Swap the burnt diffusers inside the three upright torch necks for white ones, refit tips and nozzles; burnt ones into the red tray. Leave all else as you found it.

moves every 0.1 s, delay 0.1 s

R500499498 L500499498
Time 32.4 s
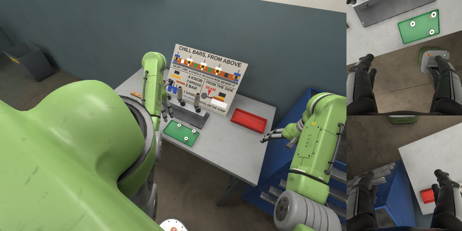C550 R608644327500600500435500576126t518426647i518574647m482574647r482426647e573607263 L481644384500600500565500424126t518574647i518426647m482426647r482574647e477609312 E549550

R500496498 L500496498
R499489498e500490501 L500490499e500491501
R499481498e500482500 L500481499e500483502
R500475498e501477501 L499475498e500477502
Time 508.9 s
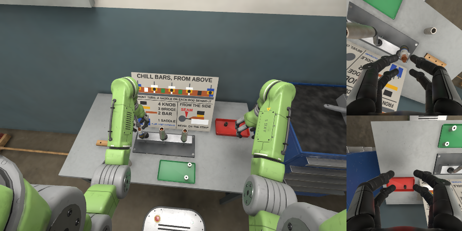C555 R579653336500600501400500508040t518472647i518528647m482528646r482472646e556608265 L456664353500600500409500459024t519520646i518480646m482480647r482520647e451627280 E505555

L498498497500482500500
L497499497500481500500
L497500497500481500500
L498500497500481500500
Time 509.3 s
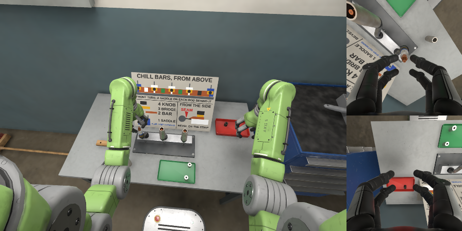C555 R579653336500600501400500508040t518472647i518528647m482528646r482472646e556608265 L454664352500600500424500435024t519520646i518480646m482480647r482520647e451628280 E505555

L498500496500481500500
L497499496500481500500
L497500496500481500500
L498499496500481500500
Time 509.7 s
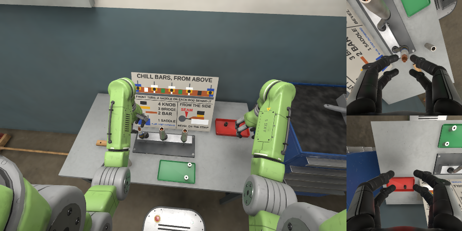C555 R579653336500600501400500508040t518472647i518528647m482528646r482472646e556608264 L453664351501600500446500416024t519520646i518480646m482480647r482520647e451629279 E505555

L499499496500481500500
L499499496500481500500
L499499497500482500500
L499499497500482500500
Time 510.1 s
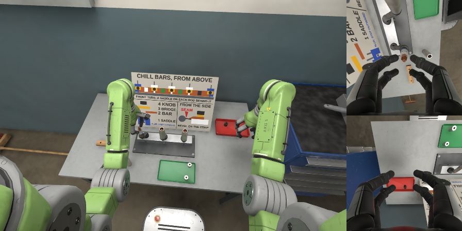C555 R579653336500600501400500508040t518472647i518528647m482528646r482472646e556608265 L453664350500600500473500404024t519520646i518480646m482480647r482520647e451629278 E505555

L499500496500481500500
L499500495500481500500
L500499495500481500500
L500499496500481500500
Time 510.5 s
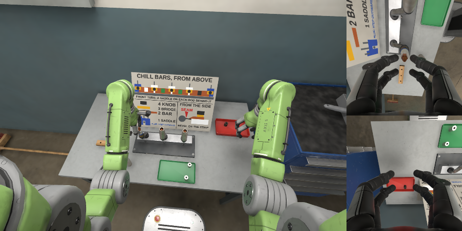C555 R579653336500600501400500508040t518472647i518528647m482528646r482472646e556608265 L452664348500600500501500400024t519520646i518480646m482480647r482520647e451629276 E505555

L500500496500481500500
L500499497500482500500
L501499497500481500500
L501499496500483500500
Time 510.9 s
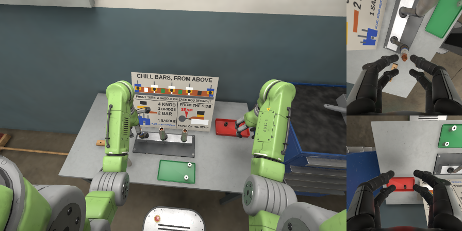C555 R579653336500600501400500508040t518472647i518528647m482528646r482472646e556608265 L452664347500600500530500405024t519520646i518480646m482480647r482520647e451629275 E505555

L501499497500487500500
L500500498500492500500
hold
hold
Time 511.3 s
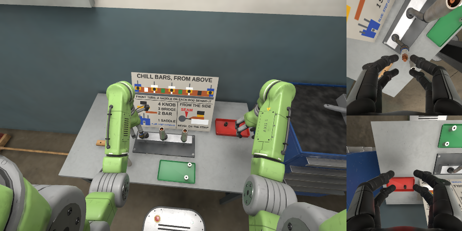C555 R579653336500600501400500508040t518472647i518528647m482528646r482472646e556608265 L453664346500600500549500413024t519520646i518480646m482480647r482520647e451629274 E505555

hold
L500499499
L501499499t500498500i500502500m500504500r500497500
Lt500497499i500504499m500505498r500495498e501498499
L501499499t500489496i500516494m500517493r500483493
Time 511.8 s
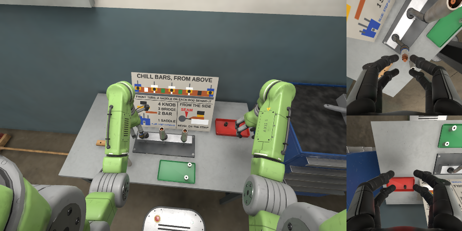C555 R579653336500600501400500508040t518472647i518528647m482528646r482472646e556608265 L453664346500600500549500413022t519518646i518481646m482482647r482518647e451629274 E505555

Lt499500500i500501500m500501500r500499500
L500500499t500493497i500511496m500511496r500489496
Lt500486494i500521490m500518491r500482492
Lt500480490i500528485m500526485r500474485
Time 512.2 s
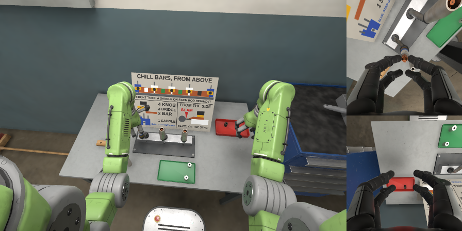C555 R579654336500600501400500508040t518472647i518528647m482528646r482472646e556609265 L453664346500600500549500413010t518513644i518488644m482493643r482507643e451629274 E505555

Lt500480490i500529483m500524486r500477486
Lt500478489i500531482m500526485r500475485
hold
hold
Lm500525484
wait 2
L499499500500504500500
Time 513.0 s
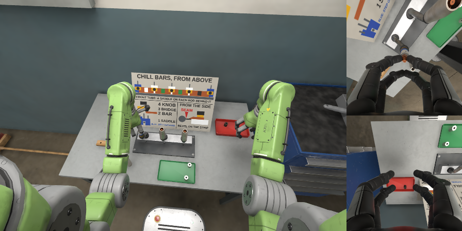C555 R579654336500600501400500508040t518472647i518528647m482528646r482472646e556609265 L453664346500600500549500413008t518512644i518488644m482495642r482505642e451629274 E505555

L499499500500509500500
L499499501500513500500
L499500502500517500500
L499500502501519500500
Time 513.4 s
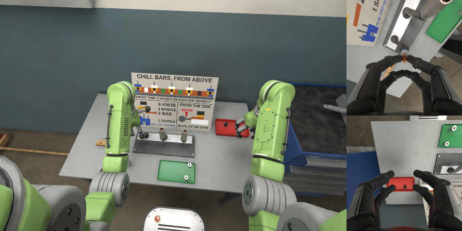C555 R579654336500600501400500508040t518472647i518528647m482528646r482472646e556609265 L453664347500600500535500406008t519512644i518489644m482495642r482505642e451629275 E505555

L499500502501519500500
L499500503500519500500
L499500503500519500500
L499500502500519500500
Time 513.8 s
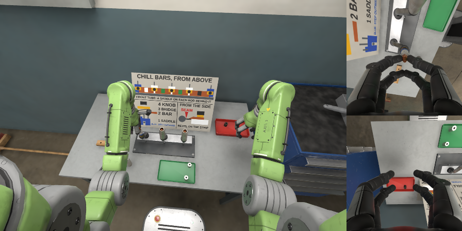C555 R579654336500600501400500508040t518472647i518528647m482528646r482472646e556609265 L453664349500600500506500400008t519512645i518489644m482495642r482505642e451628276 E505555

L499500502500519500500
L499500502500519500500
L500500502500519500500
L500500502501519500500
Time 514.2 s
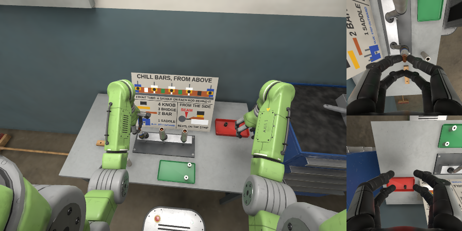C555 R579654336500600501400500508040t518472647i518528647m482528646r482472646e556609265 L453664350500600500477500403008t519512644i518489644m482495642r482505642e450626276 E505555

L500500502501519500500
L501500502500519500500
L501500502500519500500
L501500502500519500500
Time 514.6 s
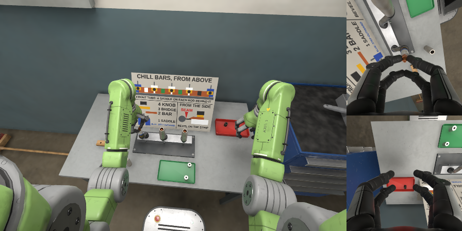C555 R579654336500600501400500508040t518472647i518528647m482528646r482472646e556609265 L453664351500600500450500413008t519512644i518489644m482495642r482505642e451625277 E505555

L501500501500519500500
L501500501501518500500
L501500501501518500500
L502500501500519500500
